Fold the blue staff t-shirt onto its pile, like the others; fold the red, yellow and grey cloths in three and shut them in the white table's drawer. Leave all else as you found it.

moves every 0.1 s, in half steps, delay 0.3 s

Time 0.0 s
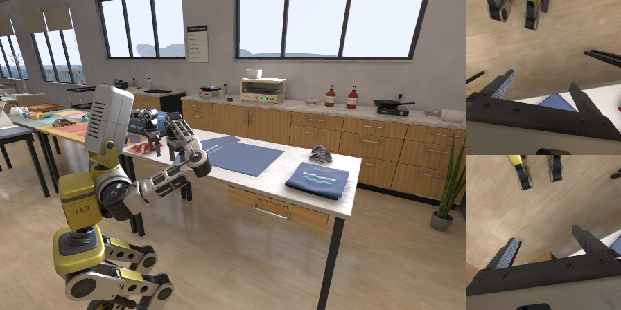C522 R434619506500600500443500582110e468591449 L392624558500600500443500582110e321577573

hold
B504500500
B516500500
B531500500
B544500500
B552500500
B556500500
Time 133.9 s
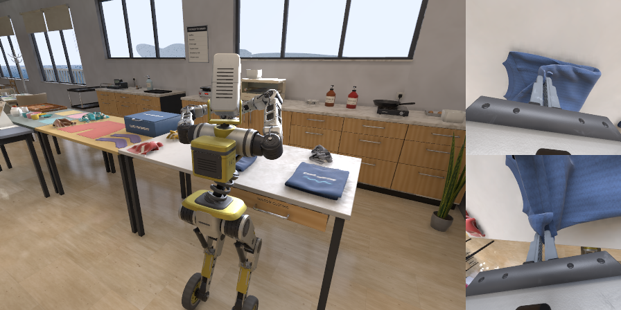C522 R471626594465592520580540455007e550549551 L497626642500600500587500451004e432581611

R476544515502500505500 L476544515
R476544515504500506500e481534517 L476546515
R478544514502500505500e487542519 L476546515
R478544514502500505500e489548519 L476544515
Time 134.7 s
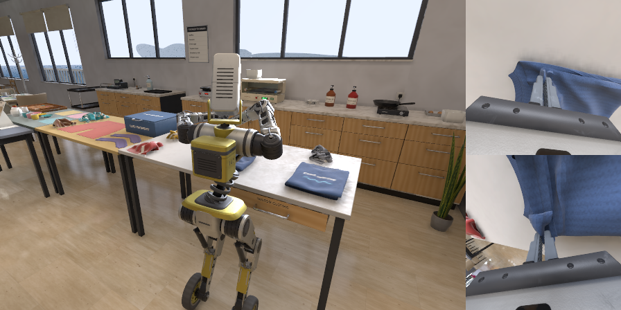C522 R461645600458588524576548457007e542564559 L486645648500600500587500451005e424589610

R495512502e501514503
Re499506502 L499504502
hold
hold
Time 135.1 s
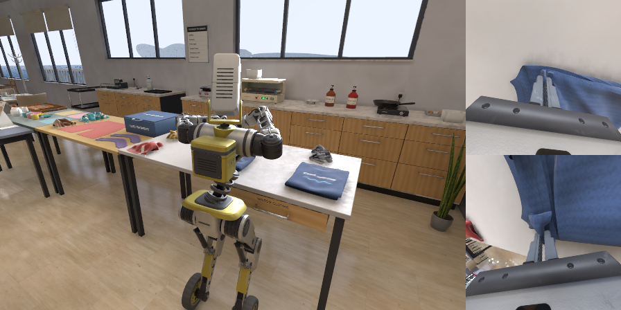C522 R458652601457587525575550457007e540572561 L483652650500600500587500451005e423592609

hold
L500502500
R501502504499500502507 L501502503499500502514
R501504509501500503500 L504504508499502502510
R495504513504502508513e511520504 L499504510499504502517
R485504514506502513500e511530506 L487504512501502503500
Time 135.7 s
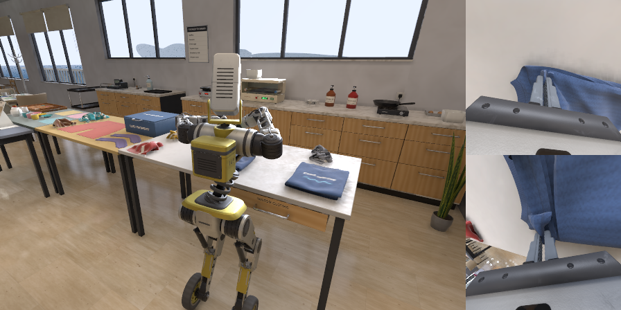C522 R458652602457587525575550457007e540573561 L483652650500600500587500451005e423592609

R474506519509500516500e509538505 L473504516503500503500
R462506523510500519500e500548506 L460504522502500505500
R457504525510500519500e494550504 L457502525502500507500
R457502525510500519500e495554502 L459502526504500508500
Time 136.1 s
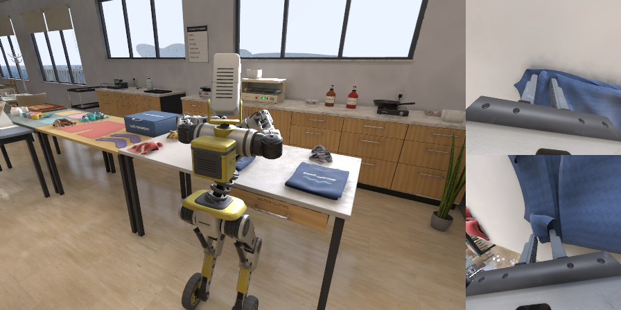C522 R455653604451583528571556459025e542577562 L481653652499600501586502449025e424592610

R467500520509500516500 L467500520504500506500
R481496510506500513500e504528499 L481492510502500505500
R492476504504500508503e513512500 L494472504501500503503
R503448499e515478501 L504446499e498490499
